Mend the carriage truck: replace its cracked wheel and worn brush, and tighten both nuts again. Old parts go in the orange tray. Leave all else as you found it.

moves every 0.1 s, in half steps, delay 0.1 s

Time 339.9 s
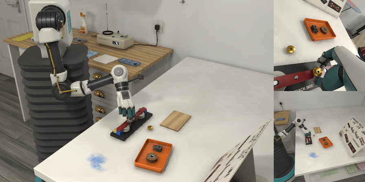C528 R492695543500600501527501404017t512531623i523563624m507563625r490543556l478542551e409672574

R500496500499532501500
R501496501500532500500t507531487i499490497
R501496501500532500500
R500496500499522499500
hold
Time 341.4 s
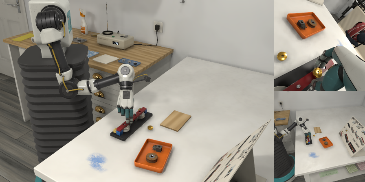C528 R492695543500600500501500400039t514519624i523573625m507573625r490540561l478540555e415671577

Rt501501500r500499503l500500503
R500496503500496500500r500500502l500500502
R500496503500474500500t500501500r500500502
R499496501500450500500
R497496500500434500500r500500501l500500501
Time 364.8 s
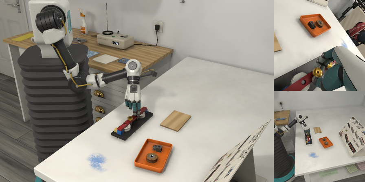C528 R500694556500600500501500400020t514528624i523562625m505562626r490543556l478542551e424670591

R499500501t501491500i500511500m500512500r500499502l500499501
R499498501500500500500i500509500m500512499r500500504l500498504
Rt501496500m501507499r500498505l500499503
Rr500499503l501499505
Rr500500502l501499504
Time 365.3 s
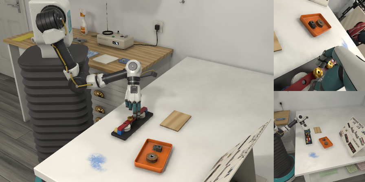C528 R500695556500600500501500400039t515520624i523573625m506574625r490541561l478540555e424670591

R500494503r500500502l501499504
R500494503500486500500m500499500r500500502l500500502
R499494501500458500500r500500502
R497498500500436500500r500500502l500500501
R496498501500426500500
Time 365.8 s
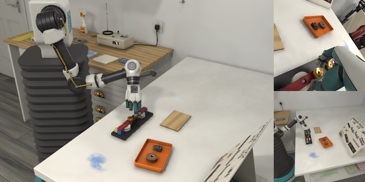C528 R501694556500600500518500402038t515520624i523573625m506574625r490541564l479539559e419671590

R497496503500424500500r500499501
R499496501500424500500r500499501
R499496501500424497500
R499498501501424499500
R499496501501426499500
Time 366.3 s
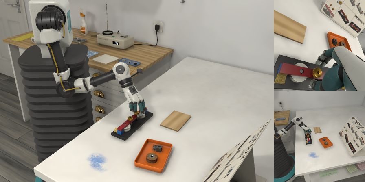C528 R500694556500600500573500431038t515520624i523573625m506573625r490540566l479539560e406673578

R499496501500424500500
R500498503500424500500
R500498503500424500500
R500498503501426499500
R500498503503426500500
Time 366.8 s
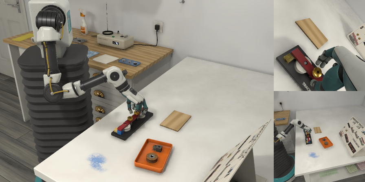C528 R500694556500600499599500488038t515520624i523573625m506573625r490540566l479539560e399666555

R500498503503426500500
R500496503501426501500
R499498501500424500500
R500498500500424500500
R501498499503426500500
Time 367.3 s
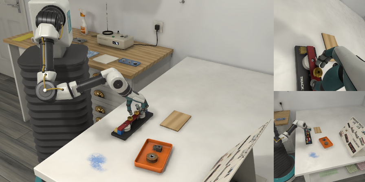C528 R500694556500600499588500548038t515520624i523573625m506573625r490540566l479539560e402655536

R503496500501426501500
R501496501501424501500
R501496501500424500500
R500496500500424500500
R500496500500424500500
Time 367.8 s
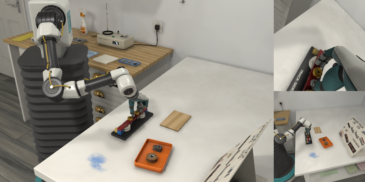C528 R500694556500600500543500590038t515520624i523573625m506573625r490540566l479539560e415652536

R500496503501424501500
R500496503501424501500
R500496503500438500500
hold
R497498503499490501500
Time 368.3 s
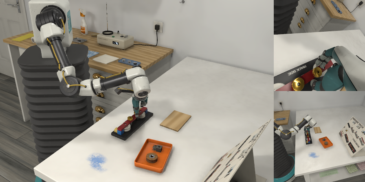C528 R500694556500600501486499599038t515520624i523573625m506573625r490540566l479539560e430653546

hold
hold
hold
R499496501
hold
R499494499
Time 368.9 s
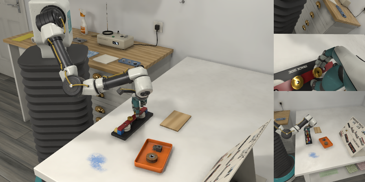C528 R500694556500600500485500599038t515520624i523573625m506573625r490540566l479539560e430653546

hold
hold
hold
Rt500505500i500496500m500496500
hold
Rm500496500
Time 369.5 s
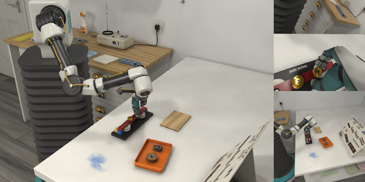C528 R500694556500600500485500599032t515524624i523570625m506570625r490540566l479539560e430653546

Rt500504500i500497500m500496500
Ri500497500m500496500
Rt500504500i500497500m500496500
Rt500504500i500497500m500496500
Rt500504500i500497500m500496500
Rt500499500i500497500m500501500
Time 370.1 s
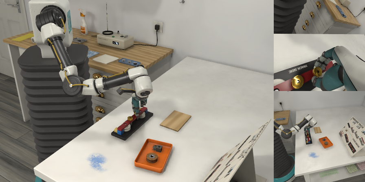C528 R500694556500600500485500599022t515528624i524565625m506565625r490540566l479539560e430653546

Rt500503499i500499500m500498499
Rt501512497i499496499m500494498r500500498l500500498
Rt501516495i499495498m500492497r500500497l501500497
Rt501514496i499494498r500500497
R497496503500512500500t501514496r500500497l501501497
R497498503500526500500r500500497
R497498503499534499500r500500497l500500498
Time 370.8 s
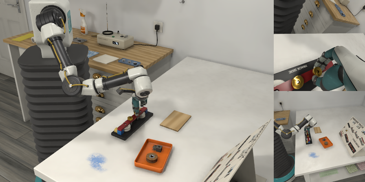C528 R500694556499600500493500600018t515531624i523564625m507564625r490540561l479540555e428653544

R499498501499534499500r500501497l500500498
R499498501500534500500l500500498
R499500501500536500500r500501497l500501498
R499500501500538500500l500501498
R499498501500540500500t502515496i499493499m499492498r500501498
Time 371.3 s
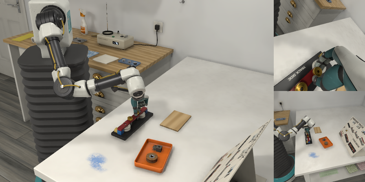C528 R500694556500600500522500598018t515531624i523564625m507564625r490541557l479540552e420653539

R499498501500542500500t502517495i499492498m499491497l500501499
R499500501500542500500t502519494r500501499
R499500501500542500500t502520493i499491497m500490496r499501499
R500500503499542499500
R500500503499542499500
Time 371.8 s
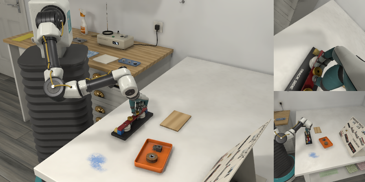C528 R500694556499600500554500584017t515531624i524564625m507564625r490543556l478541551e410651534

R500498503500542500500
R501498501500542500500
R501500501500542500500
R501498501499542499500t503513496i499494498m499493497
R500498503499540499500t503516495i498493498m499492497
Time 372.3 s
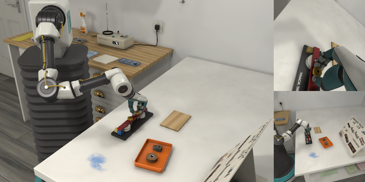C528 R500694556500600501580500561018t515531624i524564625m506563625r489543556l478541551e403652534

R500500503500542500500t503518494m499491496
R500500503500542500500t501514496i499494499m500493498
R501500501499542501500i499493498
R501500501499540501500t501517494i499492497m500492497
R500500503499542501500t502519494i498491497m500491496
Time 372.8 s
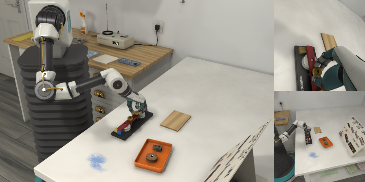C528 R500694556500600501595500530018t516531624i524564625m506563625r489543556l478541551e399658541

R500500503500542500500t502520493
R501500501500542500500
R501500501499540501500
R501498501499542501500
R501498501499542501500
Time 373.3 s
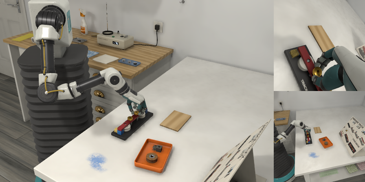C528 R500694556500600501600500495018t516531624i523564625m507563625r489543556l478541551e398665553

R503498503499542501500
R503498503497542500500
R503498503497540500500
R501498501500540500500
R503500500500542500500
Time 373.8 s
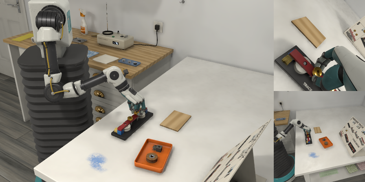C528 R500694556500600501592500462018t516531624i523564625m507563625r489543556l478541551e401671567

R503500500500542500500
R503498500499542501500
R503498500499542501500
R503500500499542501500
R501500499499542501500
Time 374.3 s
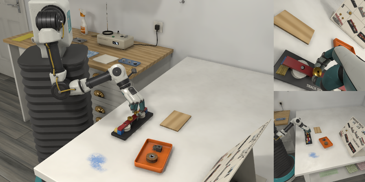C528 R500694556500600501573500432018t516530624i523563625m507562625r489543556l478541551e407673579

R501498499499540501500
R501498499499540501500
R501498499499542499500
R501498499499542499500
R500500500499542501500
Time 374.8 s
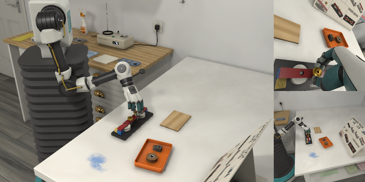C528 R500694556501600500546500411018t516530624i523563625m506562624r489543556l478541551e413673587

R501500499499542501500
R501498499499542501500
R501498499500540500500
R499498499500540500500
R499498499500540500500
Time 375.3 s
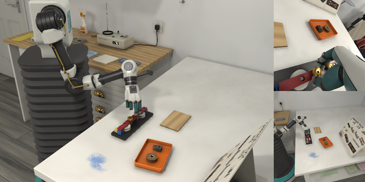C528 R500694556501600500513500401018t515530624i523563625m506562624r489543556l478541551e421671590

R499498499499528501500
hold
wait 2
Rt500511497i500496499m500497499
Rt499500500i500499500m500499500
Rt500498500i500502500m500502500
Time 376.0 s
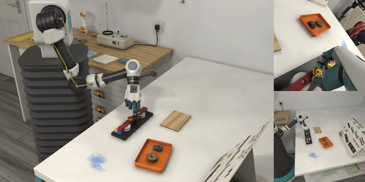C528 R500694556500600500501500400019t515529624i524563625m507562625r489543556l478541551e424670591

Rt500497500i500505500m500504500
Rt500493499i500510500m500511500r500499502l500499502
Rt500492500r501497503l500499504
R500498503t500495500r500498506l500499503
Rr500499504l501499505
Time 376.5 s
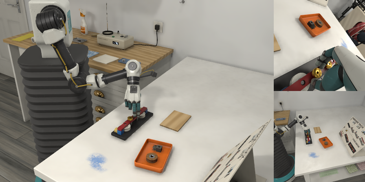C528 R500694555500600500501500400038t515520624i524572625m507572625r490540558l478540554e424670591

Rt500501500m500501501
R501496501i500500501r500500502l501499504
R501494501500484500500r500500502l500500502
R499494501500458500500r500500502
R497496503500436500500r500500502
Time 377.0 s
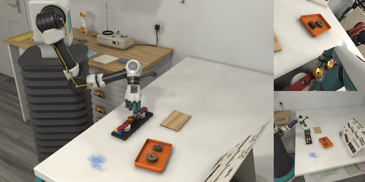C528 R501694556500600500507500400039t515520624i524573626m507574626r490540564l478539559e422670590

R496498501500426500500r500500502
R499496501501424499500
R499496501501424499500
R499496501500426500500
R499498501500426500500
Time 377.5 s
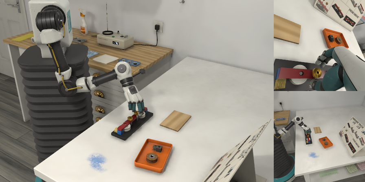C528 R500694556500600500563500423038t515520624i524573626m507574626r490540566l478539559e409673581

R500498503500424500500
R500498503501424499500
R499498501501424499500
R499498501501426499500
R499496501500426500500
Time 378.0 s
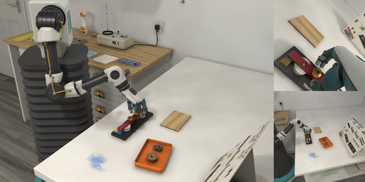C528 R500694556500600500597500475038t515520624i524573626m507574626r490540566l478540559e399668559

R500498503500426500500
R500498503501424501500
R501498501503424500500
R500496500503424500500
R500496500501426499500
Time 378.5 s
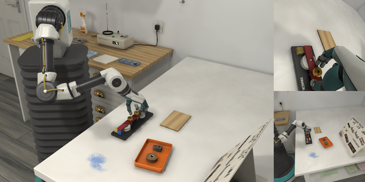C528 R500694556500600500593500537038t515520624i524573626m507574626r490540566l478540559e400656538

R501496501500426500500
R501496501501426501500
R503496500501424501500
R501496501501424501500
R500496503500424500500
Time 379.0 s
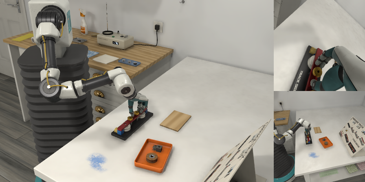C528 R500694556500600500554500584038t515520624i524573626m507574626r490540566l478540559e412652535

R499496501500424500500
R499498501500424500500
R499498501500424500500
R500496503500440500500
R500496503500466500500
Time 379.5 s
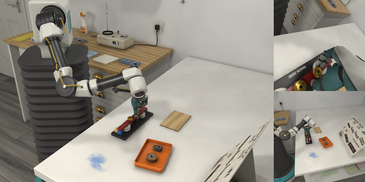C528 R500694556500600500494500600038t515520624i524573626m507574626r490540566l478540559e428653545

hold
R497498500
hold
Rt500505500i500494500m500494500
hold
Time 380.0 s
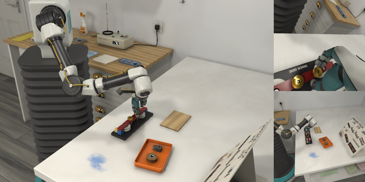C528 R500694556500600501485500599038t515520624i524573626m507574626r490540566l478540559e430653546

Rt500505500i500493500m500494500
Rt500504500i500493500m500494500
Rt500504500i500493500m500494500
Rt500504500i500498499m500494499
Rt500504500m500499499
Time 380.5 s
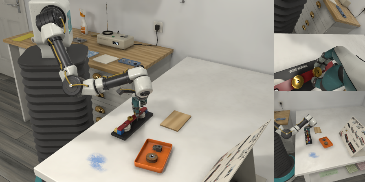C528 R500694556500600501485500599022t515528624i524564626m507564626r490540566l478540559e430653546

Rt500504499i499494499m500497499
Rt501511497i499490498m499493497r500501498l501500498
Rt501517495i498487497m499489496r500500497
R497496500499502501500t501519494i498486496m499489496r500500497l501500497
R499496501499512501500t501519493i498486495r500500497
R500498500500524500500r500500497l501500498
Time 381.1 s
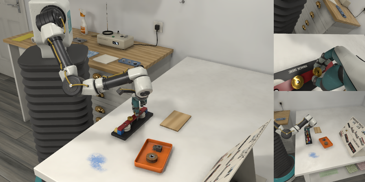C528 R500694556500600500486500599018t515530624i524562626m506562625r490540563l479540556e430653546

R499498501500534500500r500500497l500500498
R499498501499536499500r500500497l500500498
R499498501499536499500
R499498501500536500500t505519494i497488496r500501498l500501498
R499498501500538500500
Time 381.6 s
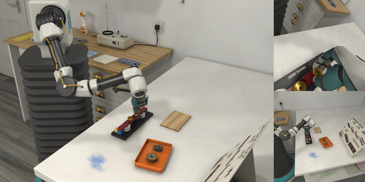C528 R500694556500600500513500599017t513530624i525561626m506562625r490540559l479540554e421653540

R500498500500540500500
R500498500499542499500r500501499l500501499
R499498501500542500500
R499498501500542500500
R500498500500542500500r499501499
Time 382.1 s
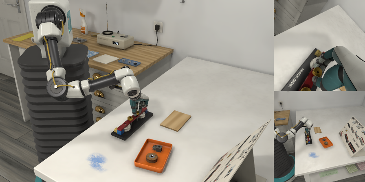C528 R500694556500600500545500589017t515530624i525561626m505562625r490541557l478541552e412652535

R500498500499542499500
R499498501499542499500
R499498501500542500500
R500498500500542500500
R500498500500542500500
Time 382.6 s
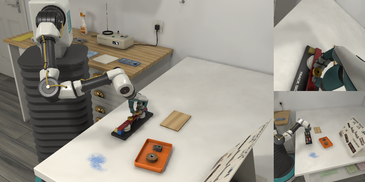C528 R500694556500600501573500569017t515530624i525562626m505562625r490542556l478542552e404652534

R499498501497542500500
R497498500499542501500i497486495r500501499l500500499
R500498500500542500500
R500498500500542500500
R499498501497542500500
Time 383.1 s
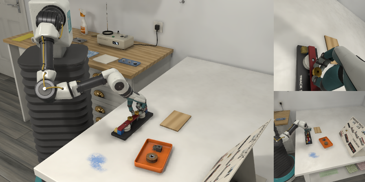C528 R500694556500600501592500539017t516530624i525561626m505561625r490543556l478542551e399657539

R499498501497540500500
R500498500499540501500
R500498500500540500500
R499498501500542500500
R499498501499542501500
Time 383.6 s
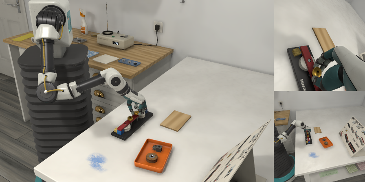C528 R500694556500600501600500506017t516530624i525562626m505561625r490543556l478542551e398664550

R500498503499542501500
R499498501499542501500
R499498501499542499500
R500498500499542501500
R499498501499542501500
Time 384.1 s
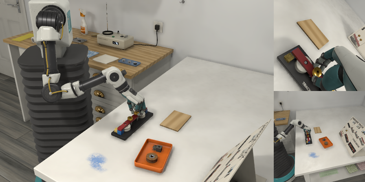C528 R500694556500600501596500471017t516530624i525561626m505561625r490543556l478542551e400670564

R499498501499540501500
R499498501500540500500
R499498501500542500500
R499498501500542500500i496486495m501493497
R501498501499542501500
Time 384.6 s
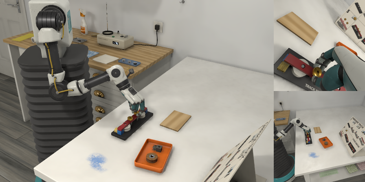C528 R500694556500600501580500440017t516529624i525561626m506561625r490543556l478542551e405673577

R501498501499542501500
R500498503499542501500
R499498501500540500500
R500498500500540500500
R500498500500542500500
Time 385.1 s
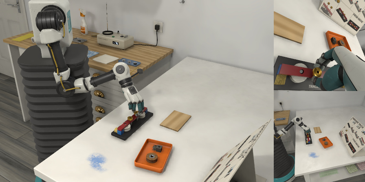C528 R500694556500600501555501417017t516529624i524561626m507561625r490543556l478542551e412673585

R500498500499542501500
R500498500499542501500
R501498501499542501500
R500498503500542500500
R499496501500542500500
